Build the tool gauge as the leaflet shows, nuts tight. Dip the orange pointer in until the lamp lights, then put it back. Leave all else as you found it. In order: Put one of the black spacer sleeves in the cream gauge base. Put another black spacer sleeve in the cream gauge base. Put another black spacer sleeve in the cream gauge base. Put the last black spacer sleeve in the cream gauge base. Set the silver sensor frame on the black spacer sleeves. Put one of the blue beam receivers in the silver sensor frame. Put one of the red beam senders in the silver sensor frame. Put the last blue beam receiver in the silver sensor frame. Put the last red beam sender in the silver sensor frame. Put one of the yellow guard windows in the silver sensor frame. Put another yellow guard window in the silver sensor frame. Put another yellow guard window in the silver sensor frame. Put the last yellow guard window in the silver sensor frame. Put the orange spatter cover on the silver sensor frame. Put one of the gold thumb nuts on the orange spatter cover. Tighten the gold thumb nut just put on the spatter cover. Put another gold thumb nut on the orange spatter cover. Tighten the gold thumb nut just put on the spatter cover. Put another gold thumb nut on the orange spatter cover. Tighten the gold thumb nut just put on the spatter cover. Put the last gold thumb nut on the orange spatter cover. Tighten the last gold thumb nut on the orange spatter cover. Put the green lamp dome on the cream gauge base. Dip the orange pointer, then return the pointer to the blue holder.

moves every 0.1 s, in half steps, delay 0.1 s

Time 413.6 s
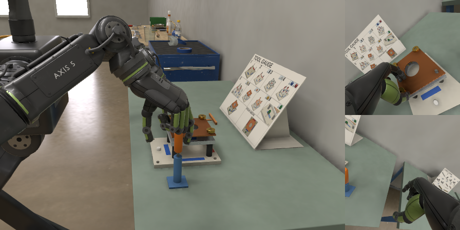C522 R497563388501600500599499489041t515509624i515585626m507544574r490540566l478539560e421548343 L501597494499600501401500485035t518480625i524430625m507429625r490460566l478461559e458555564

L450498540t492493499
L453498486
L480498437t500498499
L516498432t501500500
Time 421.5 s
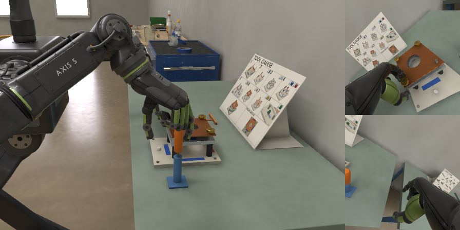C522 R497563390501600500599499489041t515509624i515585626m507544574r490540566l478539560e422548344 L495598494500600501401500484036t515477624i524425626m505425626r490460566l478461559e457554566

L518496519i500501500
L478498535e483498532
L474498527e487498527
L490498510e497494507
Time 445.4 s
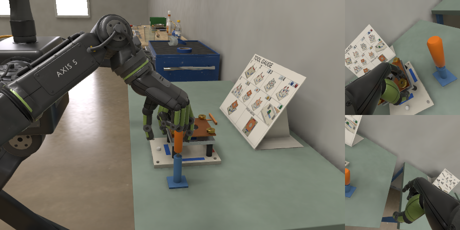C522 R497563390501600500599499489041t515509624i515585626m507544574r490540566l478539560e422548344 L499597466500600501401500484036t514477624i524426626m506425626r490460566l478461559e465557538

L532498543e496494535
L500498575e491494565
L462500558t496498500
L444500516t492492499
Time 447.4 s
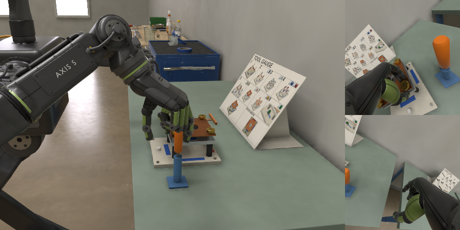C522 R497563390501600500599499489041t515509624i515585626m507544574r490540566l478539560e422548344 L501598467500600501401500485033t515477624i523429625m506429625r490460566l478461559e465557540

L500498498
L498498498
hold
hold
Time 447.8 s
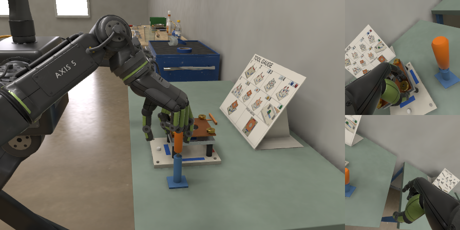C522 R497563389501600500599499489041t515509624i515585626m507544574r490540566l478539560e422548344 L501598467500600501401500485033t515478624i523429625m506429625r490460566l478461559e465557540

L498498502
hold
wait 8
L477496520
L463496529
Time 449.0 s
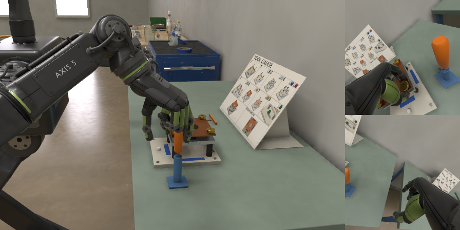C522 R497563389501600500599499489041t515509624i515585626m507544574r490540566l478539560e422548344 L501598467500600501401500485033t515478624i523429625m506429625r490460566l478461559e465557540

L478498490
L502500445i499507500
L531500450i500509500e507490450
L550500483i500507499
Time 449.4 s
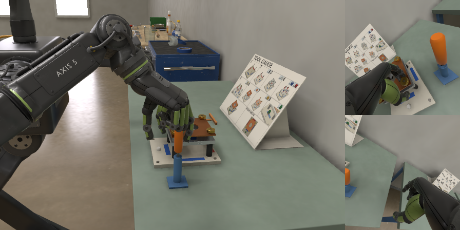C522 R497563390501600500599499489041t515509624i515585626m507544574r490540566l478539560e422548344 L499598466500600501401500484037t515478624i524425626m506425626r490460566l478461559e465557538

L533498539500502500500i500501500
L499496571i500499500
L462498558i500498500
L442498517t494492499
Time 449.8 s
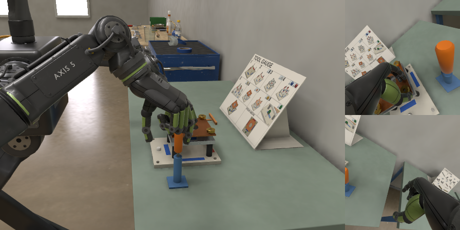C522 R496564388501600500599499489041t515509624i515585626m507544574r490540566l478539560e422548344 L505598467499600501401499486037t521482625i523431625m506429625r490460566l478461559e465557542

L462498460t498497499e507496462
L499498429t500499500e512488431
L532498441
L548498485i500505499
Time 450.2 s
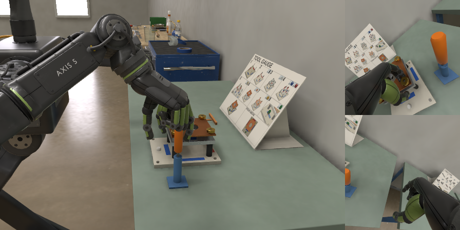C522 R497563390501600500599499489041t515509624i515585626m507544574r490540566l478539560e422548344 L499598466500600501401500484036t514477624i523425626m506426626r490460566l478461559e465556538

L532494543i500501500
L500494575
L461498556
L444500514t493492499
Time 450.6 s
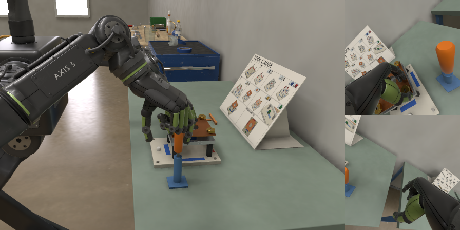C522 R496563389501600500599499489041t515509624i515585626m507544574r490540566l478539560e422548344 L504597469499600501401499486039t521484625i523430625m506429625r490460566l478461559e465557542

L462500458t498497499e508496456
L497500427t500499500e512488431
L530500444
L548500487i500505499
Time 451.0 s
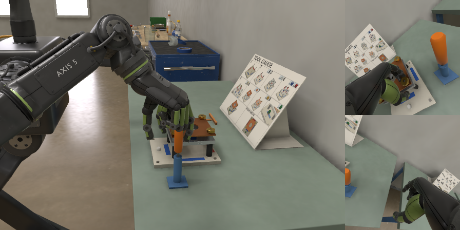C522 R497563390501600500599499489041t515509624i515585626m507544574r490540566l478539560e422548344 L499598466500600501401500484036t514477624i523425626m506425626r490460566l478461559e466556538

L532498543i500501500
L498496576
L460496558
L444498518t492493499
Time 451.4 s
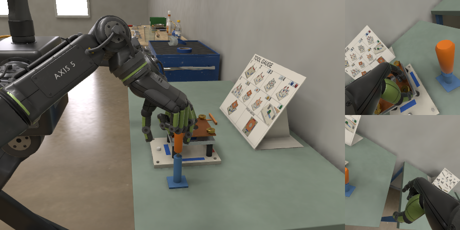C522 R496563389501600500599499489041t515509624i515585626m507544574r490540566l478539560e422548344 L504598469499600501401499486039t522484625i523430625m506429625r490460566l478461559e465557542

L473498476t498498499
L513498461
L519498470t501500500
Le502488491
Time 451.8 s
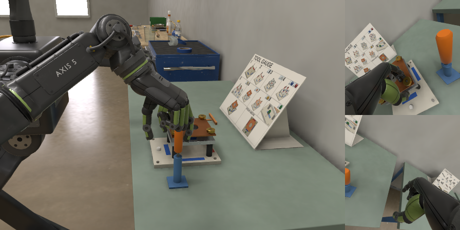C522 R497563390501600500599499489041t515509624i515585626m507544574r490540566l478539560e422548344 L499598470499600501401500485033t514477624i523427626m506429625r490460566l478461559e465557541

L498496502
hold
hold
hold
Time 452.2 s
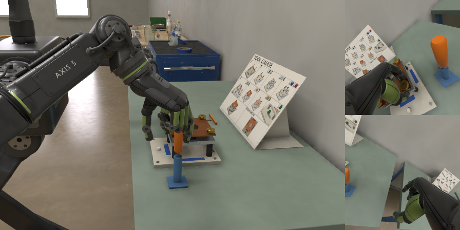C522 R497563390501600500599499489041t515509624i515585626m507544574r490540566l478539560e422548344 L501598467499600501401499485033t515477624i523429625m506429625r490460566l478461559e465556540

hold
hold
hold
hold
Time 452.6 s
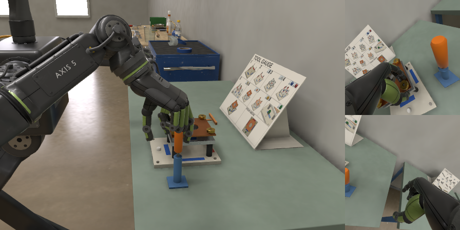C522 R497563389501600500599499489041t515509624i515585626m507544574r490540566l478539560e422548344 L501598467499600501401499485033t515477624i523429625m506429625r490460566l478461559e465556540

Lt500495500i500505500m500505500
hold
Lt500495500i500505500m500505500
Lt500496500i500501500m499500500
Lt500496500m500499500
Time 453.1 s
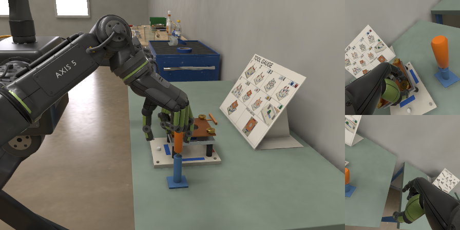C522 R497563389501600500599499489041t515509624i515585626m507544574r490540566l478539560e422548344 L501598467499600501401499485024t515473624i524433626m506433625r490460566l478461559e465556540

Lt500496499i500503499m500503499
Lt501488497i499508498m500508498r500500498l501499498
L498498502t502481493i498513496m500512496r500500497
Lt502479493l501499497
Lt502478493i498513497m499511496r500500497
L496496503500504500500m499511496r500500497l500500498
L498496502500512500500l500500498
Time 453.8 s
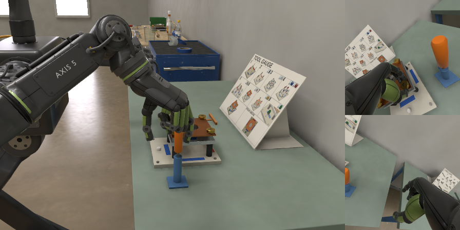C522 R497563389501600500599499489041t515509624i515585626m507544574r490540566l478539560e422548344 L501598467499600501401499485020t516470624i523435625m506435625r490460563l479460556e465556540

L498496502500520500500i499513496r500500497l500500498
L498496502500526500500
L498498502500532500500t501478492r500499497l500499498
L498496502498536498500
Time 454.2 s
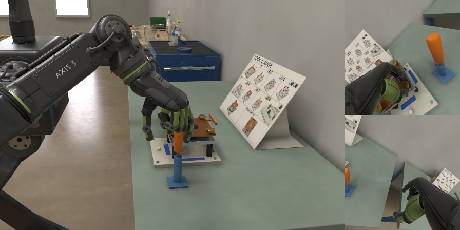C522 R497563389501600500599499489041t515509624i515585626m507544574r490540566l478539560e422548344 L501598467499600501400499499019t516470624i524435626m506436625r490460559l479460554e465556543

L498496502498536498500
L498498500500536500500t498478492m500508496r500499498l500499498
L498496500500536500500
L498496500500536500500
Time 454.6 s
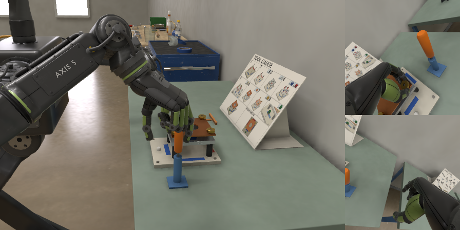C522 R497563390501600500599499489041t515509624i515585626m507544574r490540566l478539560e422548344 L501598467500600501403499526018t518470624i524436626m505437625r490459557l478459552e463557550

L498496500500532500500t497479492m501508497r499498499
L498496500498522500500
L498496500498514498500
L498496500500512500500t496479492
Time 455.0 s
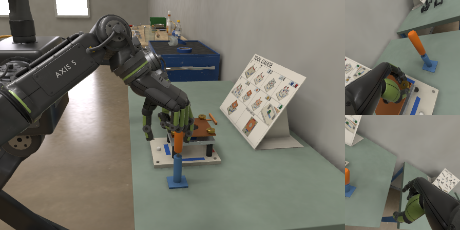C522 R497563389501600500599499489041t515509624i515585626m507544574r490540566l478539560e422548344 L501598468500600501412499547018t518470624i524436626m506437625r490457556l478458551e462558554

L498496500500514500500
L498496498500514500500
L496496501498512500500
L498498500500500500500t495479492m500507497
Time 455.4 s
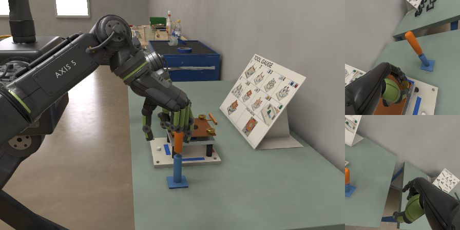C522 R497563389501600500599499489041t515509624i515585626m507544574r490540566l478539560e422548344 L501598468500600501416499554019t518470624i524436625m506437625r490457556l478458551e461558555

L498498500
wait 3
Lt496481494i498510497m500506498
Lt498491498i499505499m500503499
Lt500501500i500499500m500499500
Lt500502500i500497500m500497500
Lt500504500i500495500m500495500
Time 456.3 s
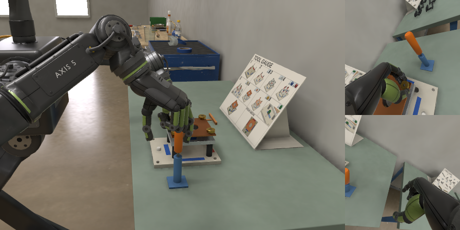C522 R497563389501600500599499489041t515509624i515585626m507544574r490540566l478539560e422548344 L501598468500600501416499554020t518472624i524435626m505437625r490457556l478458551e462558555

Lt498512500i500487500m500487500r500501502l500501501
Lt498513500i500489500m501488500r500502506l501502505
Lt498508500i500493500m501492500r500502504l500501504
Lr500503504l500500504
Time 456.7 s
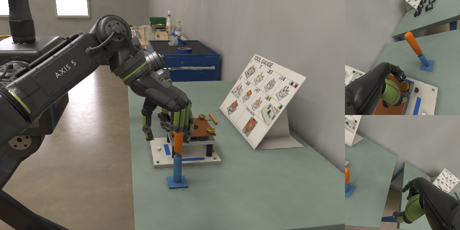C522 R497563389501600500599499489041t515509624i515585626m507544574r490540566l478539560e422548344 L501598467500600501416499555042t516482624i524424626m506425625r490458558l478459552e462558555

Lr500502504l500501504
Ll501501504
L496482503l501501503
L495460505r500500502
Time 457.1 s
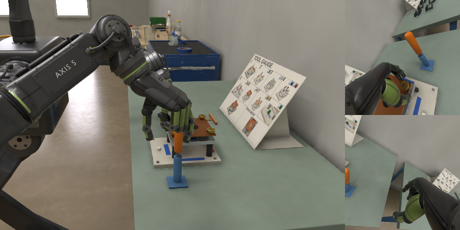C522 R497563389501600500599499489041t515509624i515585626m507544574r490540566l478539560e422548344 L501598468500600501416499555046t515484624i524422626m506423625r490461563l478461558e462558555

L489454530502496498500
L480462567504494497500r500499501
L472478593506494497500r500499501
L470492601508494497500e459490579
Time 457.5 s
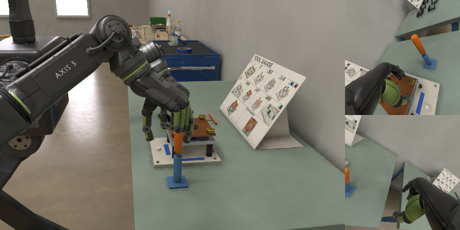C522 R497563389501600500599499489041t515509624i515585626m507544574r490540566l478539560e422548344 L500591472501600502415499553046t515484624i524422626m506423625r490461565l479461559e460554561

L468502603508492497500e452496580
L466506604508492497500e443502579
L466506604508494497500e434500581
L468506605508494497500
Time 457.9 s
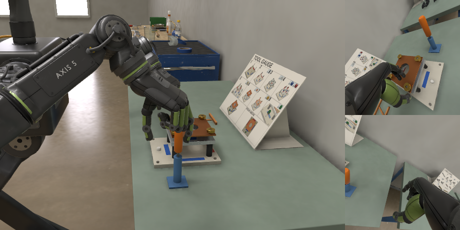C522 R497563390501600500599499489041t515509624i515585626m507544574r490540566l478539560e422549344 L493590497504600508412500548046t515484624i524422626m506423625r490460566l479461559e449554579

L468508605508492499500
L468506603508492499500
L468504603508492497500
L468506603506494497500
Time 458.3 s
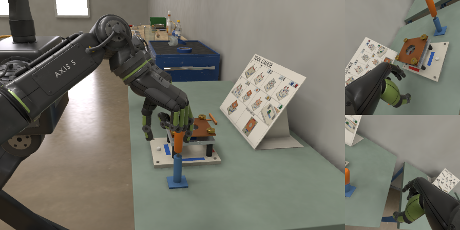C522 R497563389501600500599499489041t515509624i515585626m507544574r490540566l478539560e422548344 L487591520506599514410500543046t515484624i524422626m506423625r490460566l479461559e432554595

L468508603506494499500
L468508603508492499500
L466506604508492497500
L466506606508492497500
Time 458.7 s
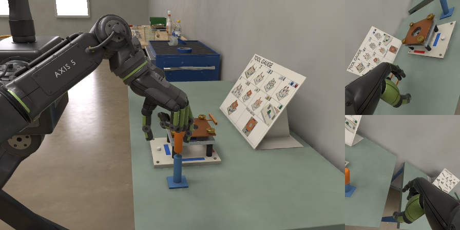C522 R497563390501600500599499489041t515509624i515585626m507544574r490540566l478539560e422548344 L481593540507598518408500539046t515484624i524422626m506423625r490460566l479461559e409554605

L466508604508494499500
L466510602508494499500
L468508601508492497500
L468508603508492499500
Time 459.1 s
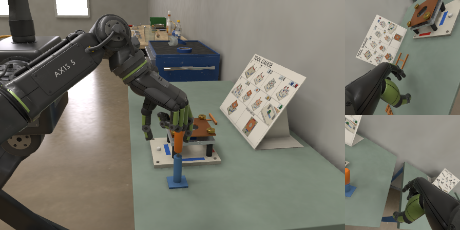C522 R496563390501600500599499489041t515509624i515585626m507544574r490540566l478539560e422548344 L473595567508597525406500533046t515484624i524422626m506423625r490460566l479461559e386551609

L468510605506492499500
L470512605506492499500e431490488
L472510601508492497500e443496486
L471508599508492497500
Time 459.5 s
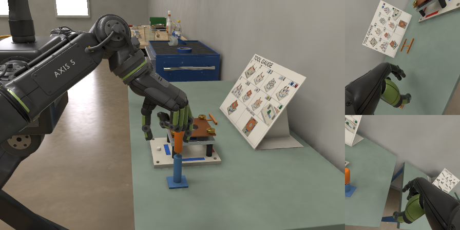C522 R496563390501600500599499489041t515509624i515585626m507544574r490540566l478539560e422548344 L467597590508595530404500527046t515484624i524422626m506423625r490460566l479461559e368548606

L469510599508494499500
L470514601508494501500
L470512601508492499500
L469512599508492499500
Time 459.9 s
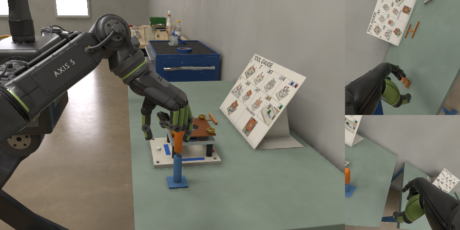C522 R496563390501600500599499489041t515509624i515585626m507544574r490540566l478539560e422548344 L460600612508593535403500523046t515484624i524422626m506423625r490460566l479461559e359546603

L467512599508492499500
L468514603508492499500e489504496
L468514603510492498500e496510499
L470516601508494499500
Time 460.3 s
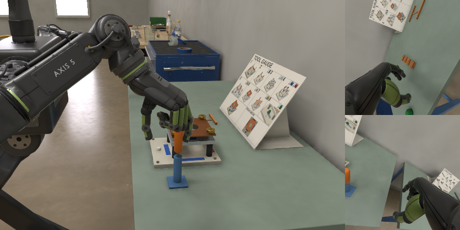C522 R496563390501600500599499489041t515509624i515585626m507544574r490540566l478539560e422548344 L453603635507591541401500516046t515484624i524422626m506423625r490460566l479461559e356545602

L473518588508494499500
L479518573508494499500
L484524548
L492530522502498502500
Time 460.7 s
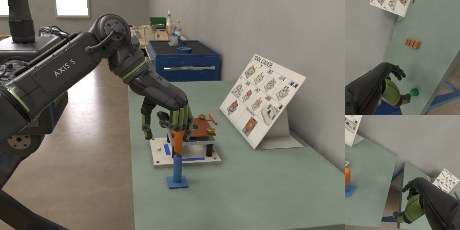C522 R496563390501600500599499489041t515509624i515585626m507544574r490540566l478539560e422548344 L447607655506589546401500512046t515484624i524422626m506423625r490460566l479461559e357546603

L497522507
L500508500
hold
hold
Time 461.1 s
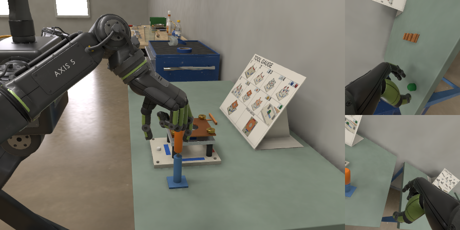C522 R496563390501600500599499489041t515509624i515585626m507544574r490540566l478539560e422548344 L446612658505588547401500511046t515484624i524422626m506423625r490460566l479461559e359547603

hold
hold
L502498498
L503498495
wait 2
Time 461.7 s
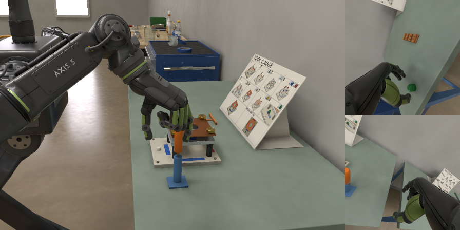C522 R496563390501600500599499489041t515509624i515585626m507544574r490540566l478539560e422548344 L447612658505588547401500511046t515484624i524422626m506423625r490460566l479461559e359547603

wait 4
Li499499500
Lt500506501i498492501m499509497
Lt499516501i495481501m499525480
Lt500524499i494479499m499532460
Lt500522498i494481497m500521460
Lm500507473
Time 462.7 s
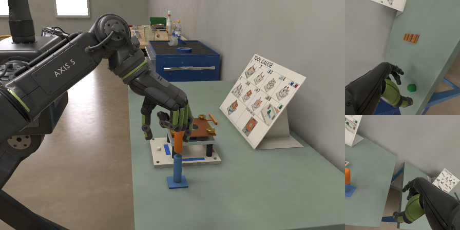C522 R496563390501600500599499489041t515509624i515585626m507544574r490540566l478539560e422548344 L447612658505588547401500511054t515494626i521409627m506441613r490460566l479461559e359547603

Li497494498m501503490
Lm501502493
Li499500500m501501496
L500502502t500484502i500511502
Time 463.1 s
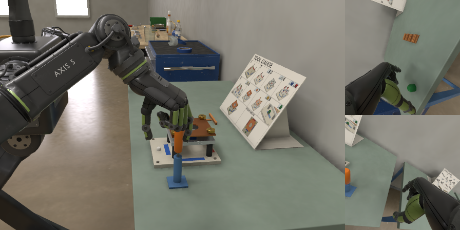C522 R496563390501600500599499489041t515509624i515585626m507544574r490540566l478539560e422548344 L447612658505588547401500511071t515512623i515394624m506457577r490460566l479461559e359547603

L501508504
L501514506t500486501i500513501
L502520510502500500500t500492499i500511500
L502522512t500491499i500511499
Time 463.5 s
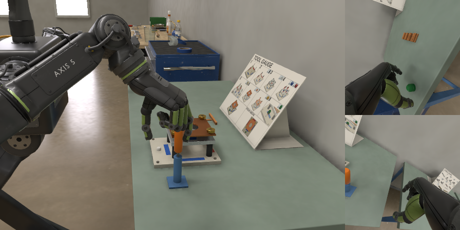C522 R496563390501600500599499489041t515509624i515585626m507544574r490540566l478539560e422548344 L447614659505588547401499511050t515497625i515406626m506456575r490460566l479461559e360547604

L500522510t500489500i500511500
L499520508t500495500i500505500
L501518506t500497500i500505500
L501512508t500498500i500503500
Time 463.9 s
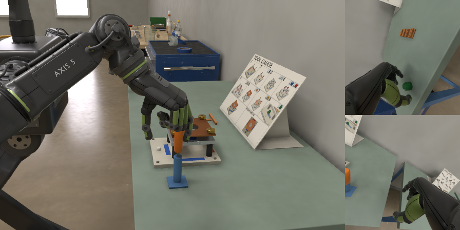C522 R496563390501600500599499489041t515509624i515585626m507544574r490540566l478539560e422548344 L447619661505588548401499511033t515486625i515419625m506456575r490460566l479461559e362548605

L501510506i500503500
L503506504t500496500i500506500m500500499
Lt500501500i500501500
Lt500499500
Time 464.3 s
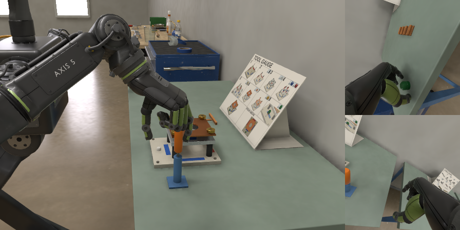C522 R496563390501600500599499489041t515509624i515585626m507544574r490540566l478539560e422548344 L447622663505588548401500511029t515484625i515423625m506456574r490460566l479461559e364549605

hold
Lm500500501
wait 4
Lt500495500i500505500
hold
Lt500495500i500505500
Lt500495500i500505500
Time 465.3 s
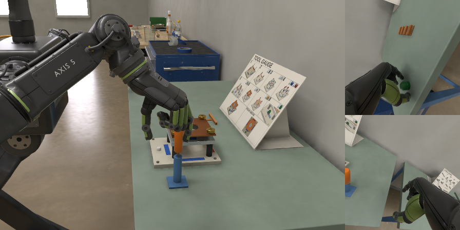C522 R496563390501600500599499489041t515509624i515585626m507544574r490540566l478539560e422548344 L447622663505588548401500511024t515480625i515426625m506456575r490460566l479461559e364549605

Lt500496500i500505500
Lt500495500i500505500
Lt500495500i500505500
Lt500495500i500505500
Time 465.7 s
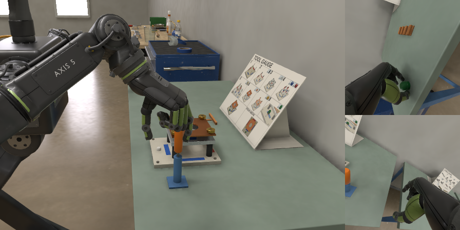C522 R496563390501600500599499489041t515509624i515585626m507544574r490540566l478539560e422548344 L447622663505588548401500511016t515475625i515432625m506456575r490460566l479461559e364549605

Lt500495500i500505500
Lt500497499i500503499
Lt500492498i501508498m500500498r500500499l500500499
Lt501486496i502513496m500500497r500500497l501500497
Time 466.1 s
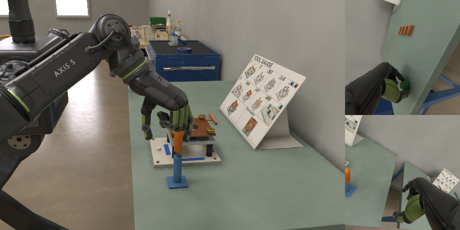C522 R496563390501600500599499489041t515509624i515585626m507544574r490540566l478539560e422548344 L447622663505588548401500511011t515472625i515435626m506456575r490460566l479461559e364549605

Lt501484495i502515495
Lt501483495i502516495m500500497r500500497
Lm500500497r500500497l501499498
Li503516495m500500497l501500498
Li503517495m500500497r500500497l500500498
